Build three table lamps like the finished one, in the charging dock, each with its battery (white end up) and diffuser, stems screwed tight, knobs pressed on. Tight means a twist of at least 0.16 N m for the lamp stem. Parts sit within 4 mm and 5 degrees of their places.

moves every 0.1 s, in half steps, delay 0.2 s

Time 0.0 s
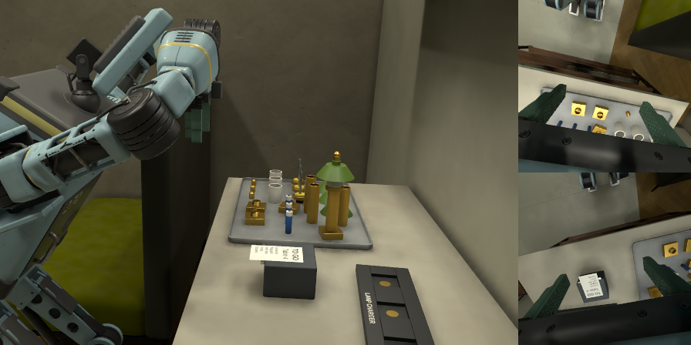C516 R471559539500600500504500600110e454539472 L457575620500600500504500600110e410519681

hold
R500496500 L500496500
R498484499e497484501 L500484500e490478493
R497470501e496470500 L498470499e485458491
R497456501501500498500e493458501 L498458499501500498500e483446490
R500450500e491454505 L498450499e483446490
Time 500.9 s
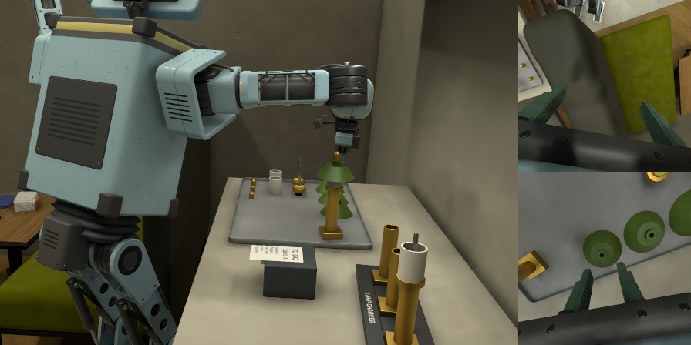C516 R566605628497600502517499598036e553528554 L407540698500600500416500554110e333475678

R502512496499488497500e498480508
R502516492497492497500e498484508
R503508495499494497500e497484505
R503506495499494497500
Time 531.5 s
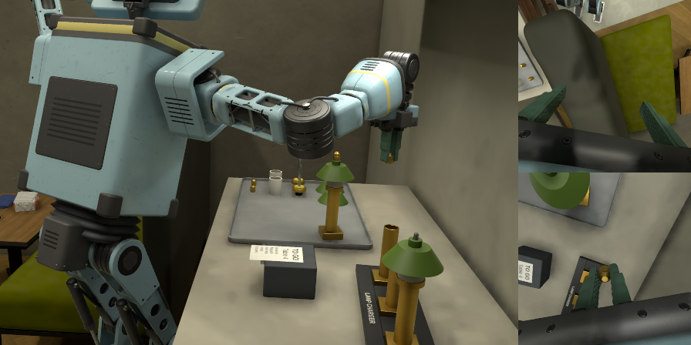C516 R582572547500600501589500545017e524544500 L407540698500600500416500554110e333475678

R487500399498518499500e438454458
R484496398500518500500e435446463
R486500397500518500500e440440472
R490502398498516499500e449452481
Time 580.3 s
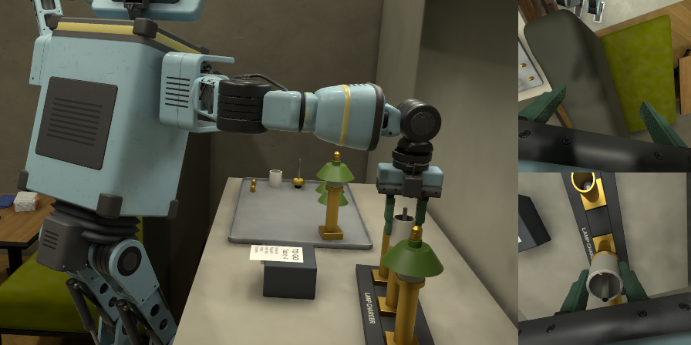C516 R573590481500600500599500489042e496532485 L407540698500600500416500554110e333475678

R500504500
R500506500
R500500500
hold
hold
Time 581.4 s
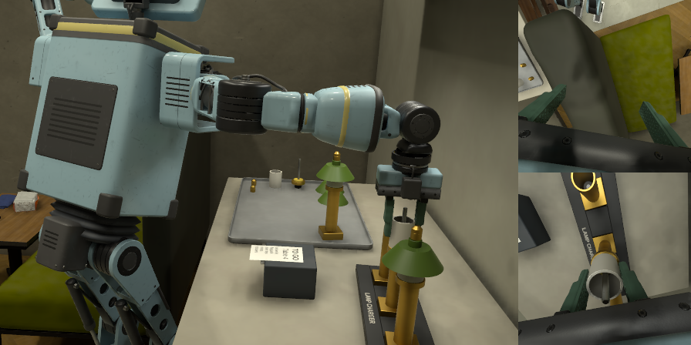C516 R573591481500600500599500489042e496532485 L407540698500600500416500554110e333475678

hold
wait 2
R501492498
R503482499
R502470501
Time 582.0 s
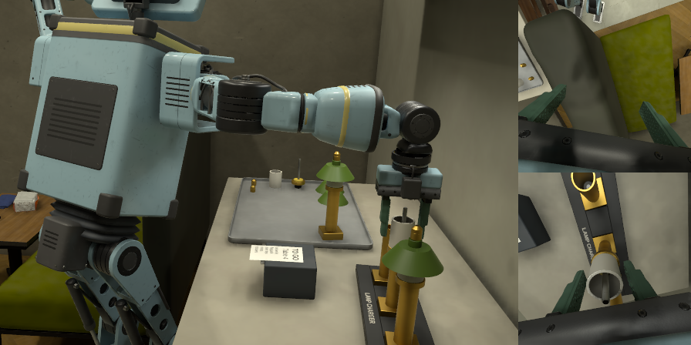C516 R573591481500600500599500489056e496532485 L407540698500600500416500554110e333475678

R502462501
R501454498
R501452498
R501458498
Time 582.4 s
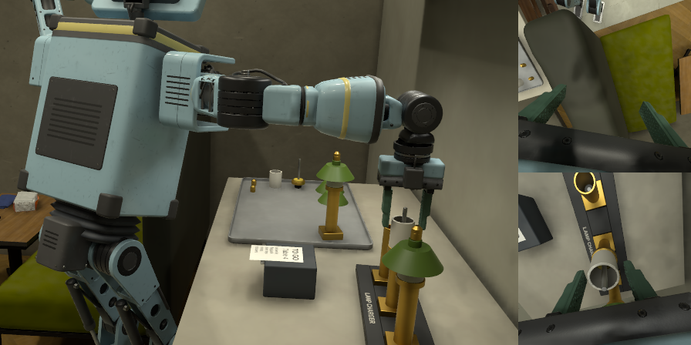C516 R574584480500600500599500489056e497529486 L407540698500600500416500554110e333475678

R501466498
R501476498e504496502
R501482498
hold
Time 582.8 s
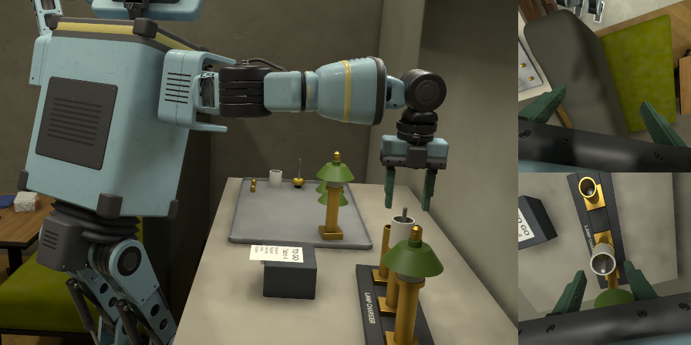C516 R574575480500600500599500489056e497526486 L407540698500600500416500554110e333475678

hold
R500500500
hold
R501500503500500500503
R501500512500498500500
R503498526500494500497
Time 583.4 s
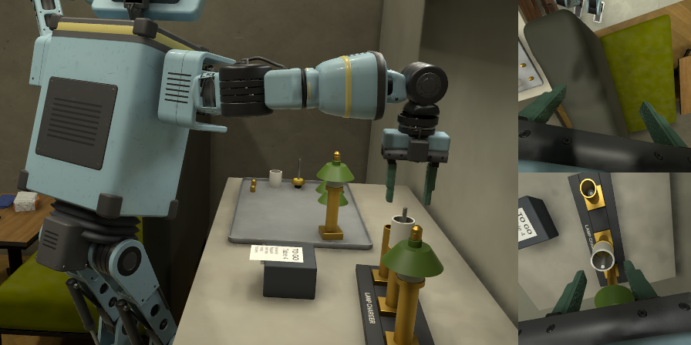C516 R574573480500600500599500489056e497525486 L407540698500600500416500554110e333475678

R505498542500492500500
R507498556500490500500
R510498573500486500500e514502504
R511498585500482500497
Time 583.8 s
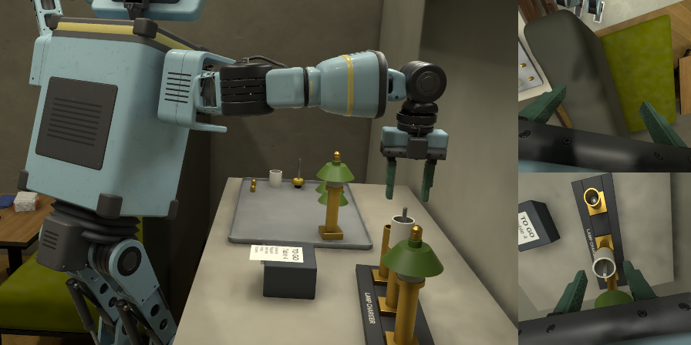C516 R575573487500600500600500493054e498525487 L407540698500600500416500554110e333475678

R513498592500480500500
R512498598500480500500e532502513
R511500600500480500500
R511500600502480501496
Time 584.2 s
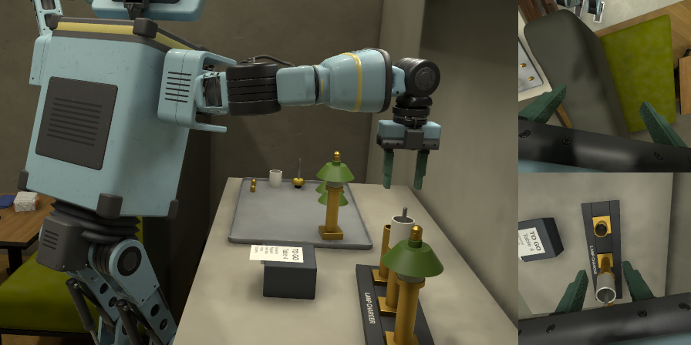C516 R577573505500600499600500507051e503525489 L407540698500600500416500554110e333475678

R512500598502480501500
R510502597500480500500e546508524
R509504599500480500500
R508504601502480501496
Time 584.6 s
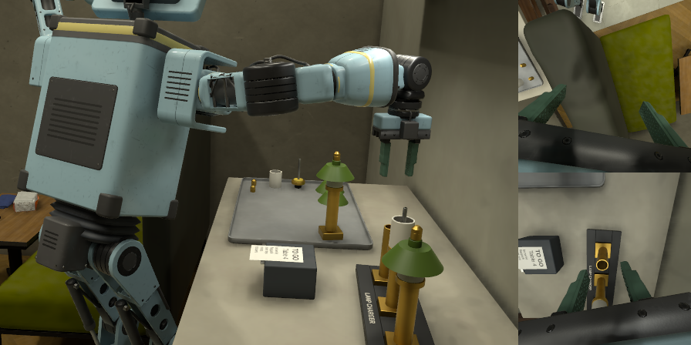C516 R579573527500600500598500522047e512525493 L407540698500600500416500554110e333475678

R506504600502480501500
R504504601500480500500
R505504599500480500500e557518544
R507502598500480500497
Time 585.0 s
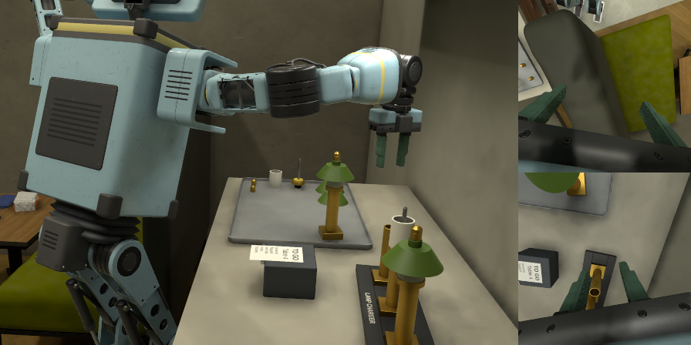C516 R581573548500600500593500536043e523527501 L407540698500600500416500554110e333475678

R506504600500478500500
R504506601500480500500
R505506599502480501500
R505504595502480501497
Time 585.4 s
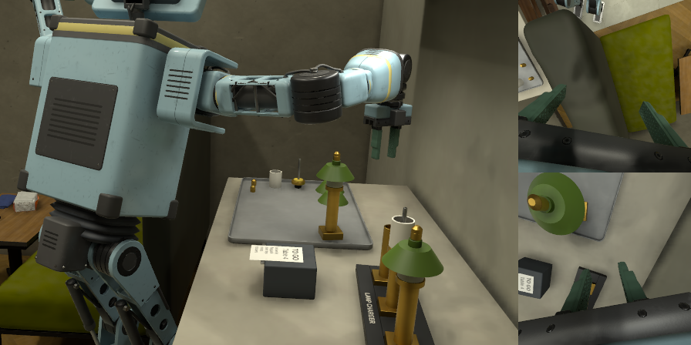C516 R582574570500600499586501550040e536531512 L407540698500600500416500554110e333475678

R506502582501482498507
R508502574501486498500
R504502562500488500500
R503502550500490500500
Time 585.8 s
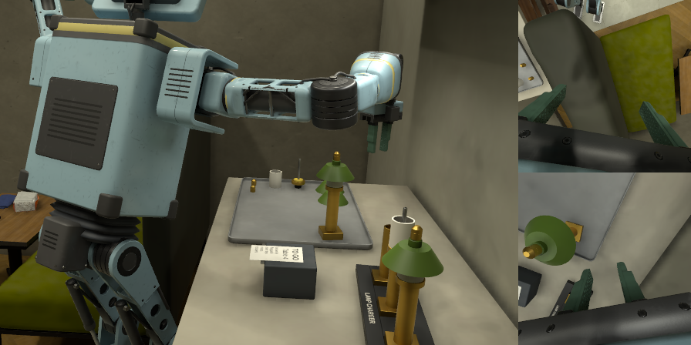C516 R583575589500600500579500562037e545536526 L407540698500600500416500554110e333475678

R505500537500492500500
R503500526500494500503
R500500513
R500500504501500498496
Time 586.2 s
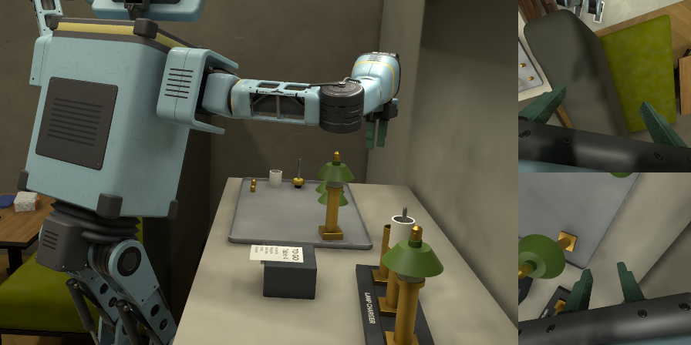C516 R584575599499600500574501567040e549539534 L407540698500600500416500554110e333475678

hold
R501502498500500500500
hold
hold
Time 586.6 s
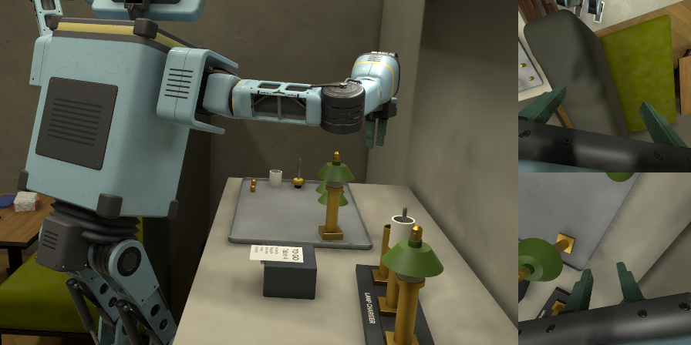C516 R584575600500600500574500567036e549539534 L407540698500600500416500554110e333475678

hold
R499500502
R497504505502498501500
R495510515501494503500e503496508
R490518526502490505500
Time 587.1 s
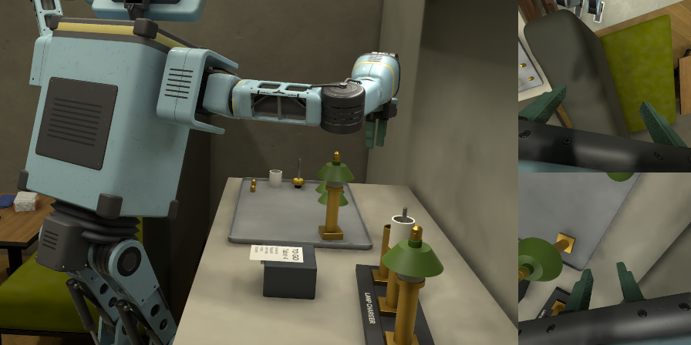C516 R584576601500600500574500568036e549539534 L407540698500600500416500554110e333475678

R486524540504488506500
R483536547503484508500e511504529
R478536556506480507500
R473538563506478507500e511500538
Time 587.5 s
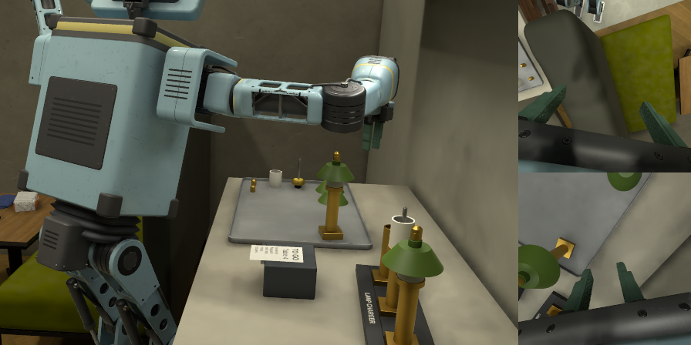C516 R581580607496600501568502573036e550539539 L407540698500600500416500554110e333475678

R466542568505478509500
R464544572505476509500e511496552
R463548571505474509500e512492554
R464542572504474506500e510488555
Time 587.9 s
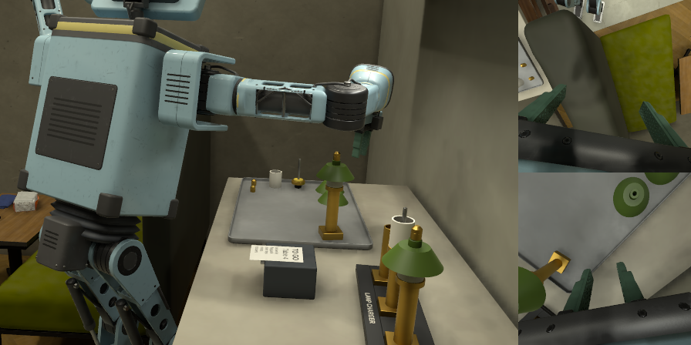C516 R575589621489599504555503583036e553540549 L407540698500600500416500554110e333475678

R463542566503474503500e506490558
R466536564504474502500e503482556
R469540556504476502500e503478556
R475538548501478498500e499478555
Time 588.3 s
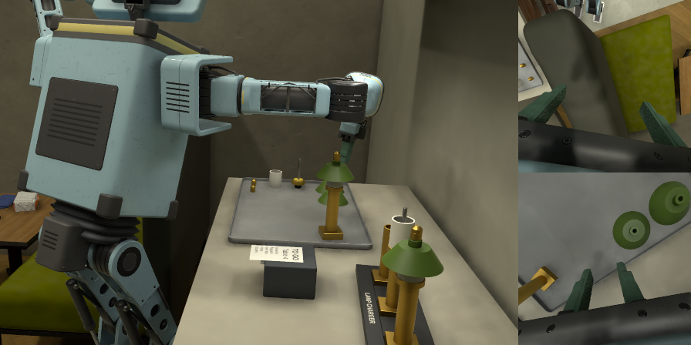C516 R567598636484599503537503593036e554537562 L407540698500600500416500554110e333475678

R482528544503478495500e496474551
R490520540503480493500e494466550
R496526527499484493500e493472548
R505516527500486491500e491470542
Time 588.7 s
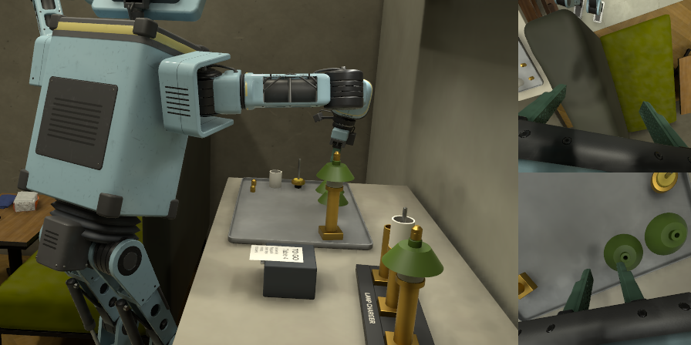C516 R562605646486599502521501598036e554531573 L407540698500600500416500554110e333475678

R510510522501486489500e489468539
R513510515500488491500e489472533
R516502512501490489500e490472526
R515506507498492490500e492480523
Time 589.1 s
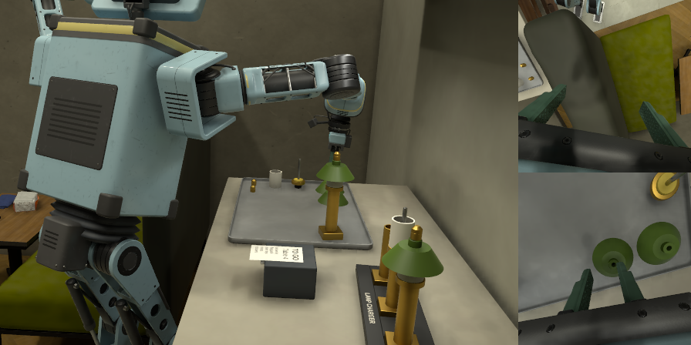C516 R563609651492600500510500599036e551524582 L407540698500600500416500554110e333475678

R515496509500494491500e492480516
R514498504501496494500
Re497490507
R504498502
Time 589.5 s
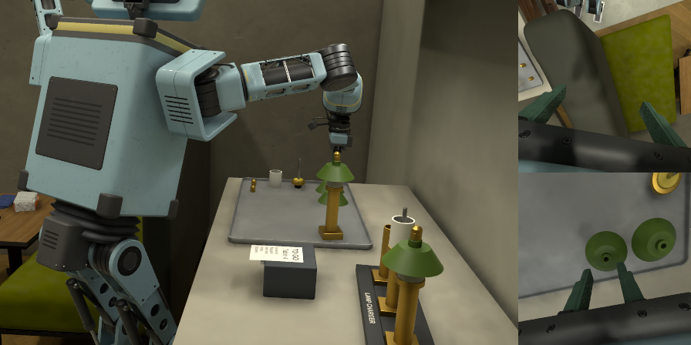C516 R567609653499600500505500600036e550521586 L407540698500600500416500554110e333476678

hold
hold
hold
R500500500500500500503
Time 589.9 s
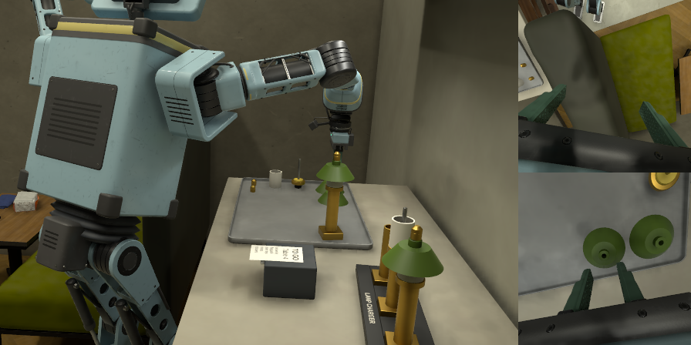C516 R567609653500600500504500600036e550520586 L407540698500600500416500554110e333475678

R500508500
R500516500500498500496e503516499
R498522499e506526496
R499528497500500500496e507530494
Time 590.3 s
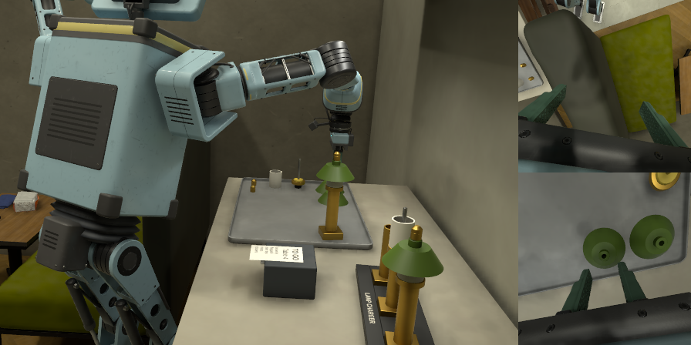C516 R567610654500600500504500600039e550522586 L407540698500600500416500554110e333475678

R499536497e507536499
R500532500e505534498
R500528500
R501526498e503524499
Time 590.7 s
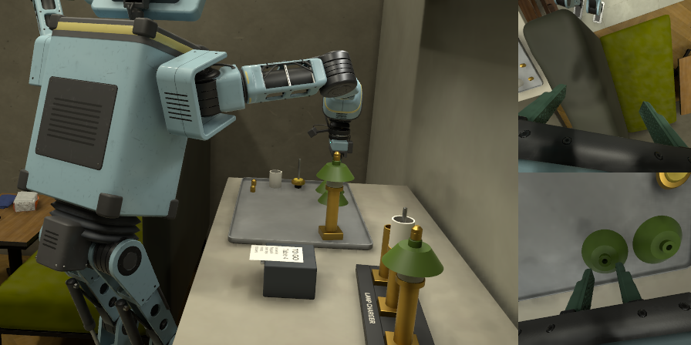C516 R567616653500600500504500600033e551528586 L407540698500600500416500554110e333475678

R498520499
R498514499e503518497
R499506502
hold
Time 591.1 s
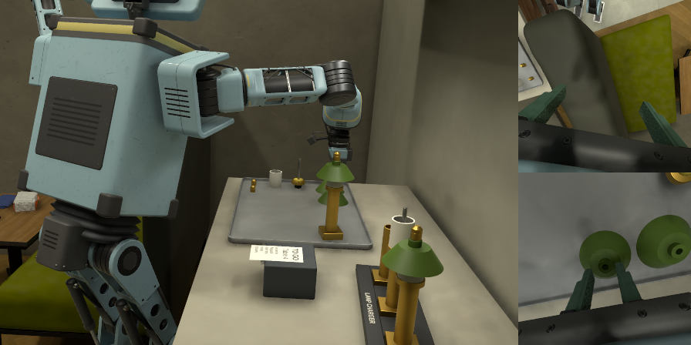C516 R567621653500600500504500600033e552533585 L407540698500600500416500554110e333475678

hold
hold
hold
R500502500
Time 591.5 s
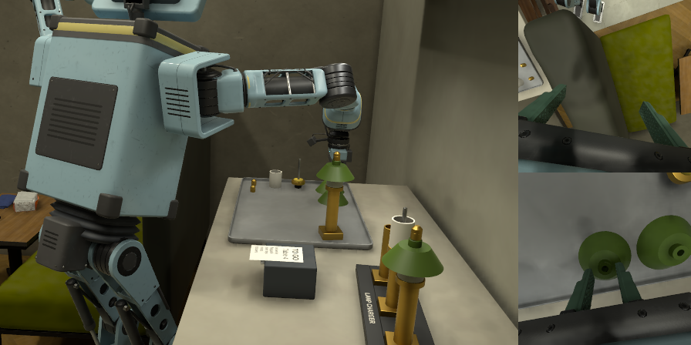C516 R567622653500600500504500600033e552533585 L407540698500600500416500554110e333475678

R500506500
R500508500498500499500
R498508499
R498506499
R500506500
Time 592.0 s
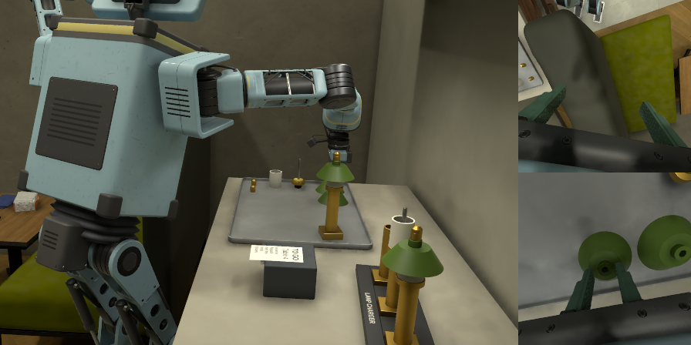C516 R567623653500600500504500600033e552534586 L407540698500600500416500554110e333475678

R499508502
R499508502
R499506502
R500506500
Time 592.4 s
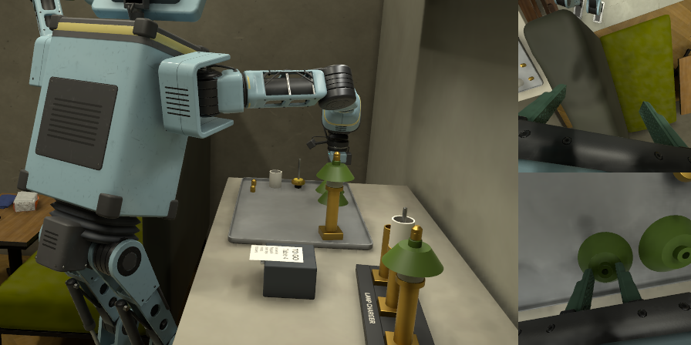C516 R567625653500600499504501600033e551535587 L407540698500600500416500554110e333475678

hold
hold
hold
R500500500501500498494
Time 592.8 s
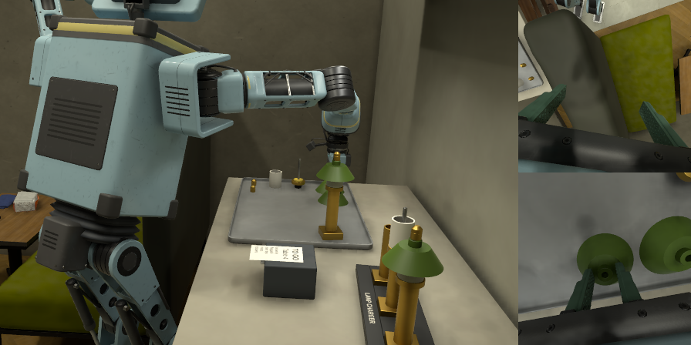C516 R567626653500600499504501600033e551535587 L407540698500600500416500554110e333475678

hold
R500500500500500500494
hold
R500500500500500500494
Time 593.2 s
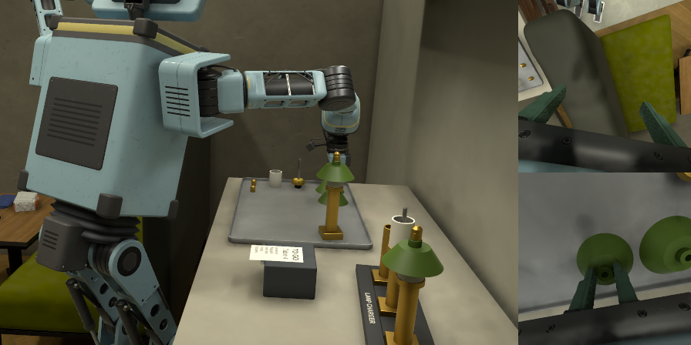C516 R567626653501600500504500600022e551535587 L407540698500600500416500554110e333475678

hold
R500500500500500500494
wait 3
R500486500500502500500
R500472500500506500500
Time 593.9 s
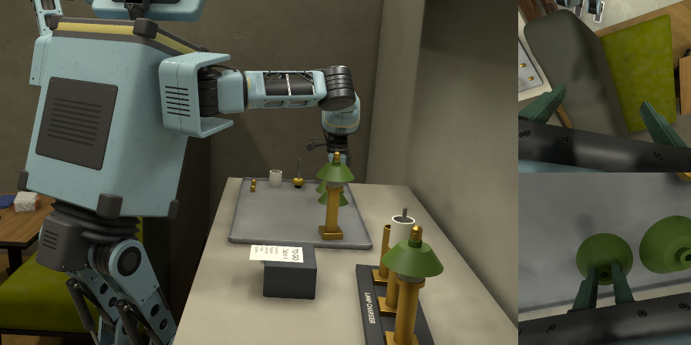C516 R567626653501600500504500600021e551535586 L407540698500600500416500554110e333475678

R502452501500510500500
R500438500499514502500
R503422499500518500500
R504412491500520500500
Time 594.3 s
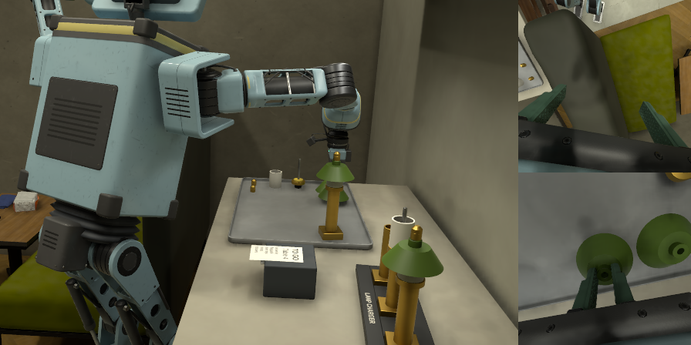C516 R567618653501600500509500600021e552531584 L407540698500600500416500554110e333475678

R510408474500522500500
R518412456499524502500
R528428436499524502500
R538442423500524500500
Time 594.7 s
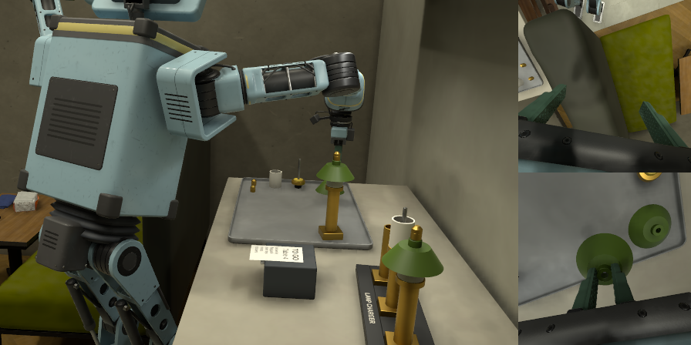C516 R569599649501600500525500597021e552523575 L407540698500600500416500554110e333475678

R541456416500524500500
R540462413498524499500
R542466409498524499500
R541464407500524500500
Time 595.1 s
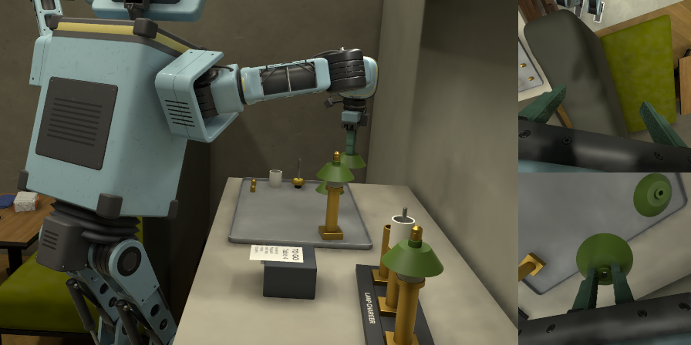C516 R577587633500600500542500591021e553523558 L407540698500600500416500554110e333475678

R535468406499524502500
R531470404498524499500
R527472404498522499500
R521474402500524500500
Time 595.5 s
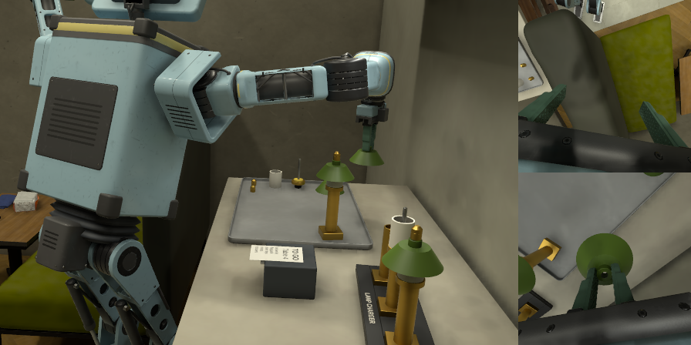C516 R585580613500600500558500582021e550527541 L407540698500600500416500554110e333475678

R514476398500524500500
R508478398500524500500
R503478398497524501500
R499480398497524501500
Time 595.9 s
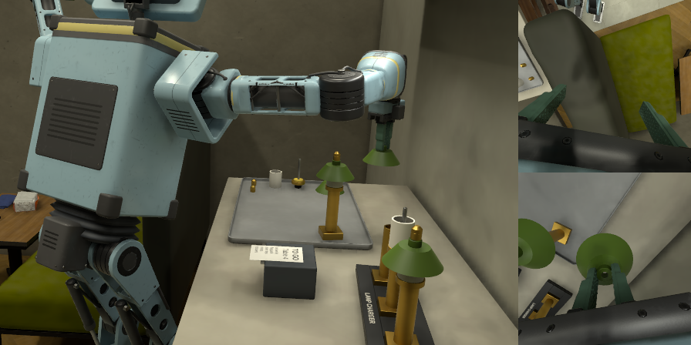C516 R589575591501600500571499570021e545536526 L407540698500600500416500554110e333475678

R496484395498524499500e464536444
R493488391500524500500
R491488390499524502500e459516446
R492488393499524502500e456504448 Le502500501
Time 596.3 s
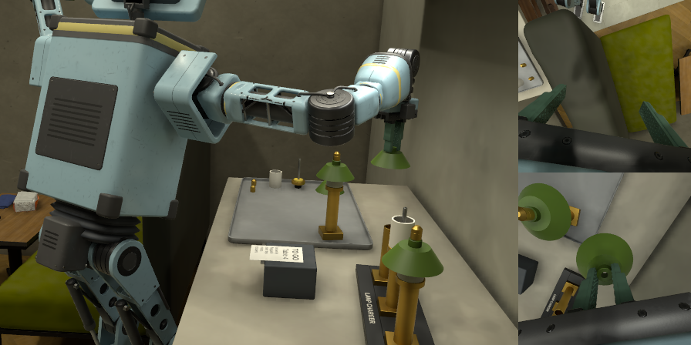C516 R589571568501600500583499556021e538544515 L407540698500600500416500554110e333475678

R492484395498524499500e456492448 Le500502500
R490486394498524499500e452486451
R489484396500522500500e451476453
R488484397500522500500e450468457
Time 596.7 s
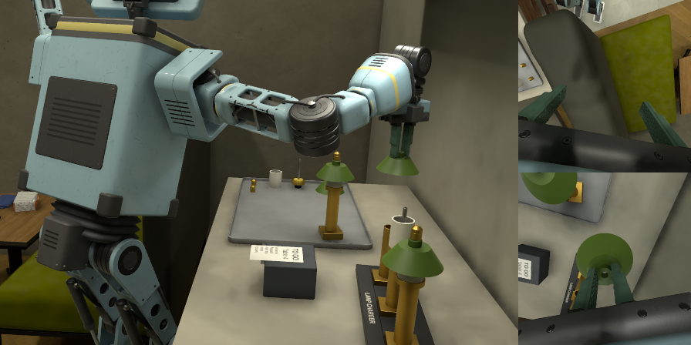C516 R587568545500600500592500540021e527543503 L407540698500600500416500554110e333475678

R488486397500524500500e445460457
R482490397499524502500e442454460
R480490396500524500500e438446462
R478494395498524499500e438440471
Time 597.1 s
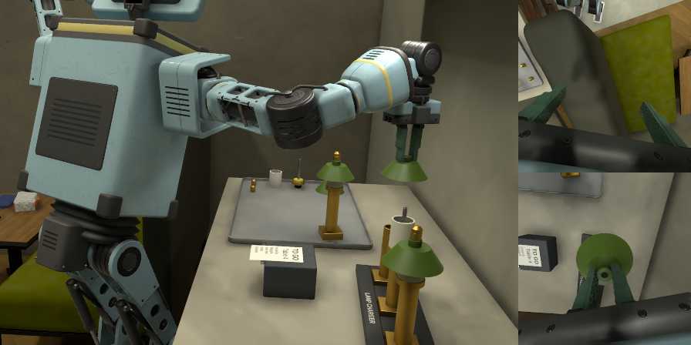C516 R584565523500600500597500524021e516535494 L407540698500600500416500554110e333475678

R476494399498524499500e441438479
R476496405500522500500e449442487
R476498414501520498500
R478502424500518500500
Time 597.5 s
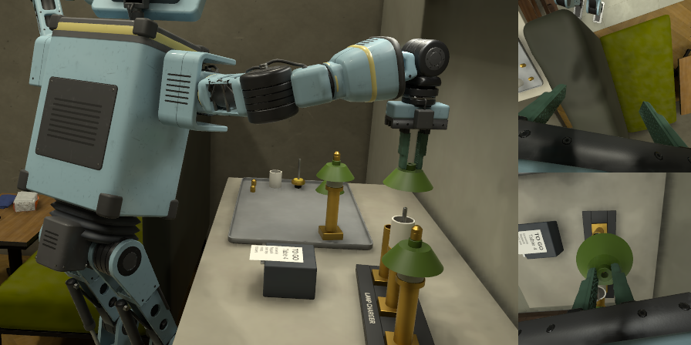C516 R580564500500600500600500506021e504522489 L407540698500600500416500554110e333475678

R481502436500516500500
R483502450498512499500
R486502463498508499500
R490500473500506500500
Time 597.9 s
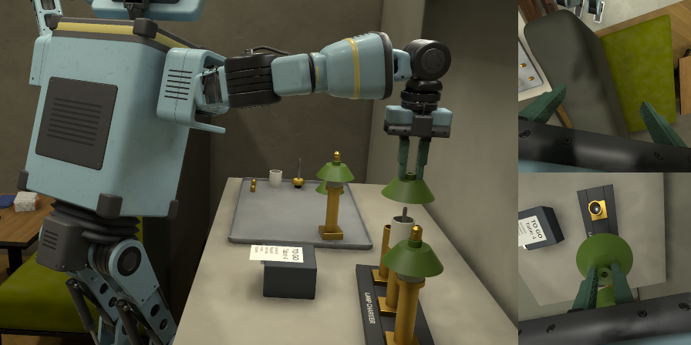C516 R575564485500600500600500493021e498521487 L407540698500600500416500554110e333475678

hold
R499500497499502502500
hold
hold
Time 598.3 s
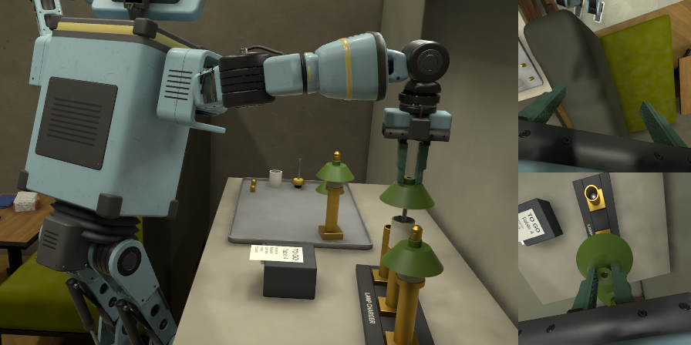C516 R573564480500600500599500489021e498521487 L407540698500600500416500554110e333475678

R500506500
R500514500
R500522500
R500528500
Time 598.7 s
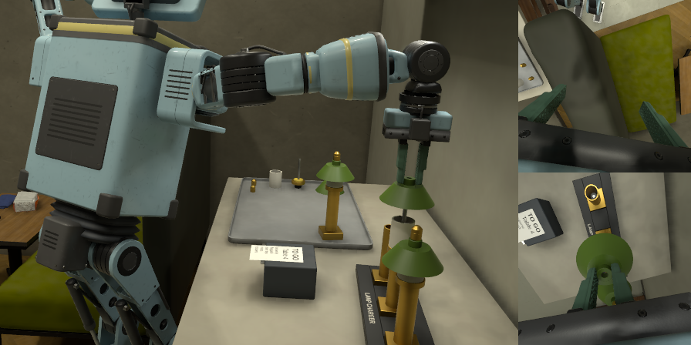C516 R573565480500600500599500489021e498521487 L407540698500600500416500554110e333475678

R499528502
R500524500501500498500
R500518500
R500514500
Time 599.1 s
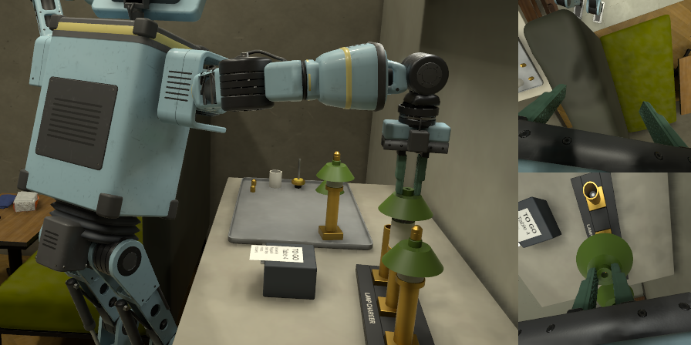C516 R573571480500600500599500489021e497523486 L407540698500600500416500554110e333475678

hold
hold
hold
hold
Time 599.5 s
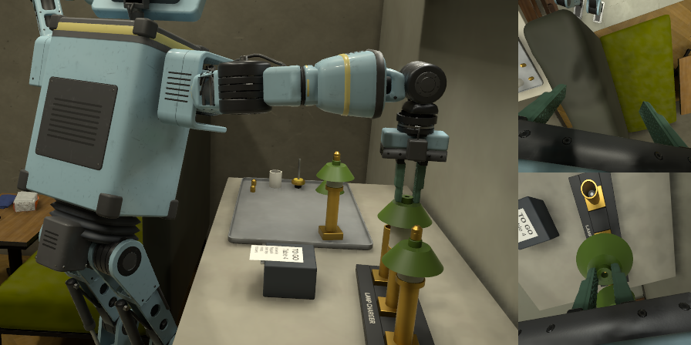C516 R574573480500600500599500489021e497524486 L407540698500600500416500554110e333475678

R497500501
R497502501
R497506501
R498506499
R498506499
R498506499
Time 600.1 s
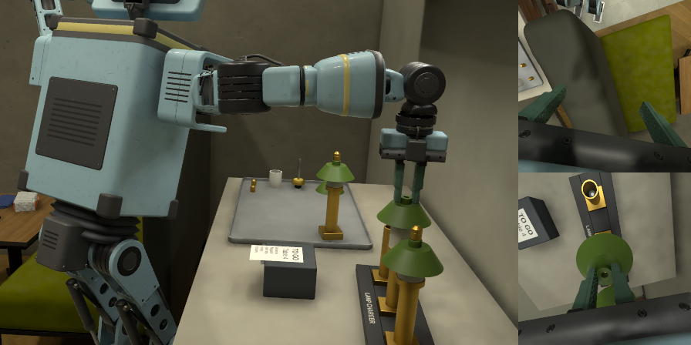C516 R573574481500600500599500489021e496524486 L407540698500600500416500554110e333475678

R500506500
R500506500
R500504500
R500504500
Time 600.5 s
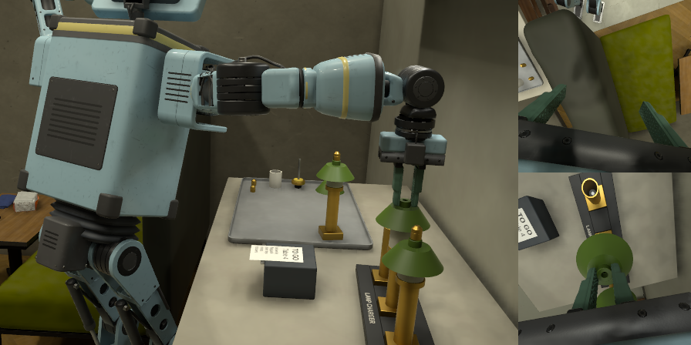C516 R573575480500600500599500489021e496525486 L407540698500600500416500554110e333475678

R500506500
R500506500
R500506500
R500506500
